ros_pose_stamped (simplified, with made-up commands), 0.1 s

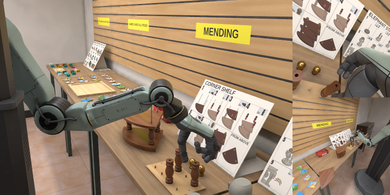R -55 -634 116, 0 0 -100, -7 -100 0, 49, tips 19 22 148, 31 90 150, 9 90 150, -13 48 79. Base. Camera -854 -305 576, 94 -19 -29, -20 -98 0
pose: {position: {x: -0.0547, y: -0.6339, z: 0.1156}, orientation: {x: -0.999, y: 0.037, z: -0.001, w: 0.001}}
gripper: {position: 0.0488}
thumb: {thumb_x: 0.0192, thumb_y: 0.0223, thumb_z: 0.1485}
index: {index_x: 0.0306, index_y: 0.0900, index_z: 0.1497}
middle: {middle_x: 0.0086, middle_y: 0.0904, middle_z: 0.1496}
ring: {ring_x: -0.0132, ring_y: 0.0482, ring_z: 0.0794}
base: {forward: 0.0000, left: 0.0000, turn_left: 0.000}

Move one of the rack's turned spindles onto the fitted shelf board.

pose: {position: {x: -0.0535, y: -0.6333, z: 0.0985}, orientation: {x: -0.999, y: 0.037, z: 0.000, w: 0.000}}
gripper: {position: 0.0492}
thumb: {thumb_x: 0.0193, thumb_y: 0.0221, thumb_z: 0.1485}
index: {index_x: 0.0305, index_y: 0.0907, index_z: 0.1497}
middle: {middle_x: 0.0086, middle_y: 0.0905, middle_z: 0.1495}
ring: {ring_x: -0.0132, ring_y: 0.0481, ring_z: 0.0794}
